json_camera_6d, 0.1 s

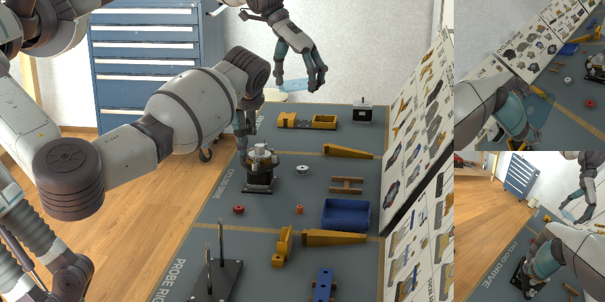R 40 -7 1595, 3 93 38, 13 -38 92, 0, tips 22 44 153, 24 73 154, 9 56 79. L 190 -188 1830, 4 93 37, -79 -20 58, 88, tips 22 -4 153, 34 -112 154, 9 -111 154. Base. Camera 691, -4 -93 -37
{"right": {"position": [0.040, -0.007, 1.595], "rotation": [-0.990, -0.020, 0.138, 0.135, -0.377, 0.916], "gripper": 0.000, "thumb": [0.022, 0.044, 0.153], "index": [0.024, 0.073, 0.154], "middle": [0.009, 0.056, 0.079]}, "left": {"position": [0.190, -0.188, 1.830], "rotation": [-0.611, 0.315, -0.726, -0.791, -0.199, 0.579], "gripper": 0.088, "thumb": [0.022, -0.004, 0.153], "index": [0.034, -0.112, 0.154], "middle": [0.009, -0.111, 0.154]}, "base": [0.000, 0.000, 0.000]}

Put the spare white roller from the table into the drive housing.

{"right": {"position": [0.041, -0.006, 1.595], "rotation": [-0.990, -0.020, 0.137, 0.135, -0.377, 0.916], "gripper": 0.000, "thumb": [0.024, 0.049, 0.151], "index": [0.025, 0.067, 0.152], "middle": [0.009, 0.055, 0.079]}, "left": {"position": [0.189, -0.188, 1.830], "rotation": [-0.611, 0.315, -0.726, -0.791, -0.199, 0.579], "gripper": 0.073, "thumb": [0.022, -0.030, 0.152], "index": [0.033, -0.099, 0.155], "middle": [0.009, -0.099, 0.153]}, "base": [0.000, 0.000, 0.000]}
